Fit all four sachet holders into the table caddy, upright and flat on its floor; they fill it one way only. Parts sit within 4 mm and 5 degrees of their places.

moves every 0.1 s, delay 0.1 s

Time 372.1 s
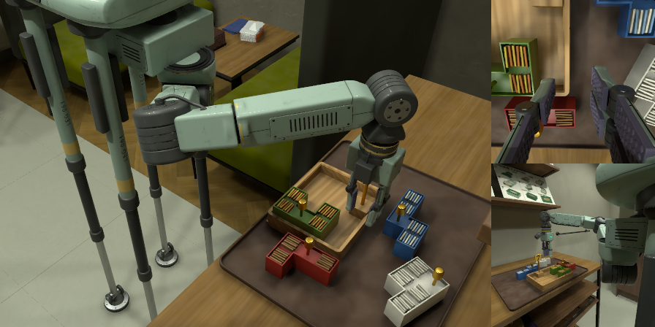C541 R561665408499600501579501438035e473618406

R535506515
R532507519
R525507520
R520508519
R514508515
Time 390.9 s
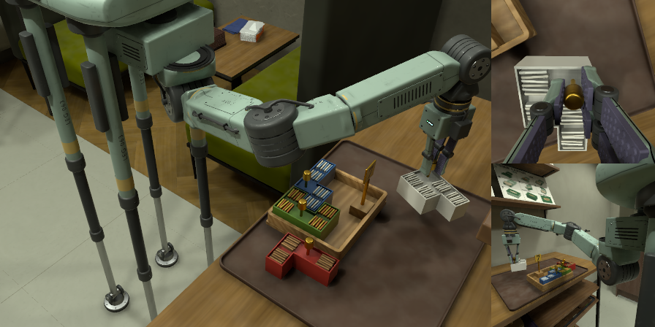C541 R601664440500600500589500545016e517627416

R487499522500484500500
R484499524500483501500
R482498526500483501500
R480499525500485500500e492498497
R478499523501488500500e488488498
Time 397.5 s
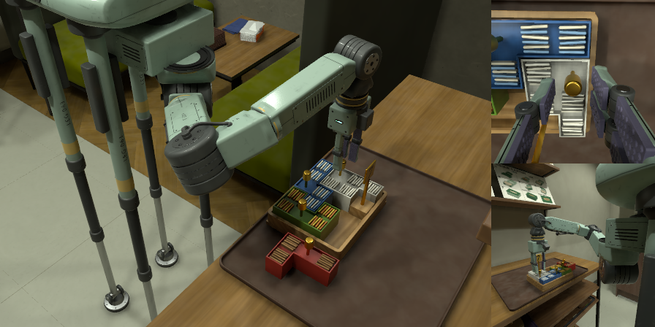C541 R558670453502600499562499578036e484631403

R489485482500500501500e477480503
R483491468501500501500e465488500
R478495458501500501500
R477498456e461502499
R480500457e462495504
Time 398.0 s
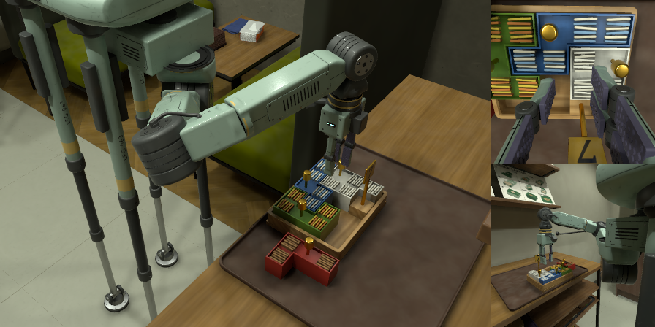C541 R550664438501600500562499578036e471626404

R482500459499499501500
R484502458
R486504459e477500503
R486505460e476492507
R486505461
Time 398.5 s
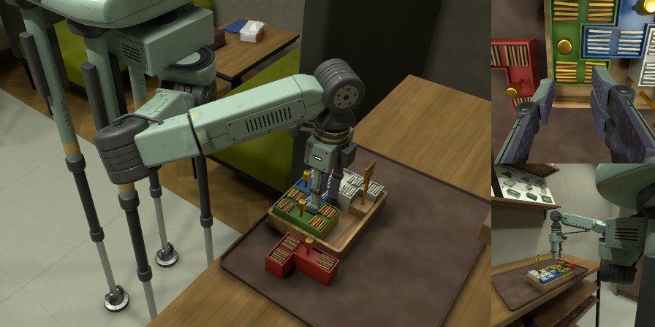C541 R541665415500600500561500579036e455627405

R487508465
R490510471
R492511479
R494510485
R497506493
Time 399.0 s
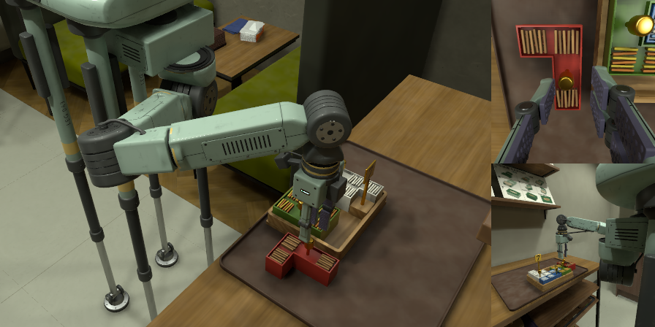C541 R534670400500600500561500579036e447629406

R500502498
hold
hold
R500505500
R500510500
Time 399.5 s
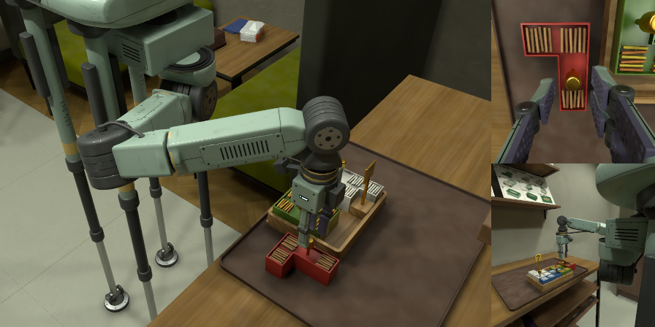C541 R534671398500600500561500579036e447630406

R500515500e497504499
R501518500
R500515500
R500510501
R499504500
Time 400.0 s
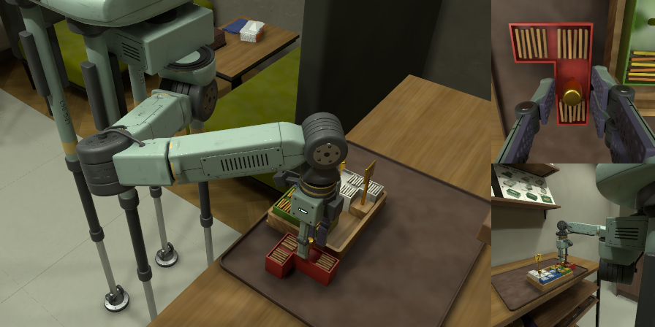C541 R534679398500600500561500579036e446633405

hold
R500500500
hold
R500500500500500500464
hold
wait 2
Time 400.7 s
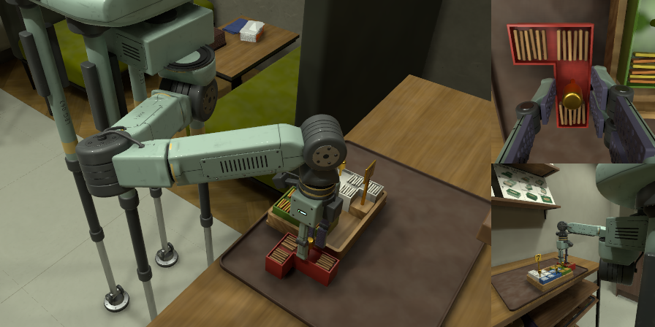C541 R534680398500600500561500579032e445634405

hold
hold
hold
hold
hold
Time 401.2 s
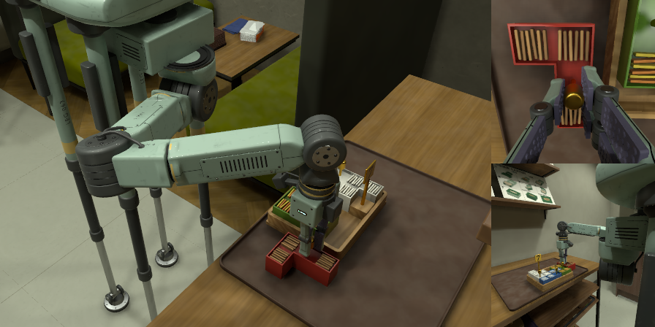C541 R534680398500600500561500579016e445634405

hold
R500492499
R500482499
R501476499500501500500
R502475498500503500500
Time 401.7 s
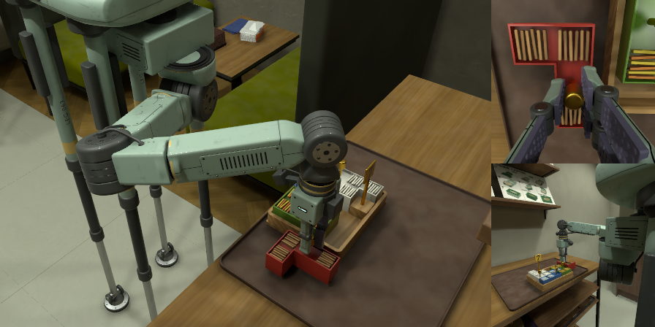C541 R534676398500600500561500579015e446632405

R503480497500505500500
R505486496500507500500
R507489495500510500500
R509490495500514500500
R511491495500516500500
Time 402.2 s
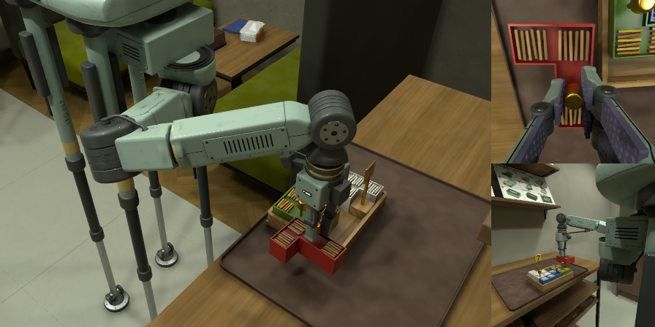C541 R536666396500600500570500571015e449627406

R512492494500518500500
R510494495500518500500
R509495497500518500500
R508497498499518500500
R506499499499516500500
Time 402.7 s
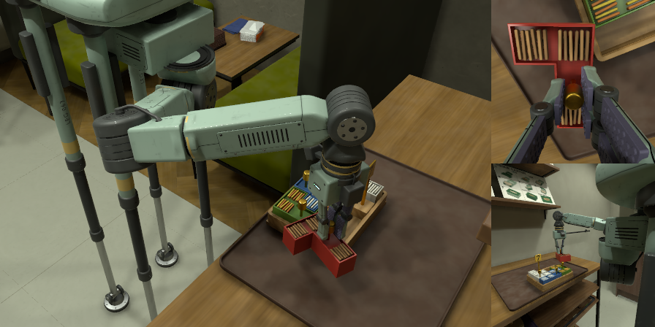C541 R542663394500600500590500544015e455622406

R506499500500516500500
R506499502500515500500
R506499503500515500500
R506499503500515500500e504492504
R507499504500515499500
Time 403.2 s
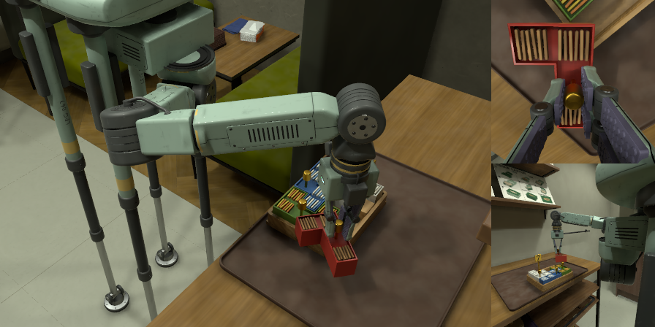C541 R545662394500600500599501516015e458619407

R507499505500515500500
R506499506500515500500
R507499506500515500500e506501498
R507499507500515500500e507508495
R508500507500515500500
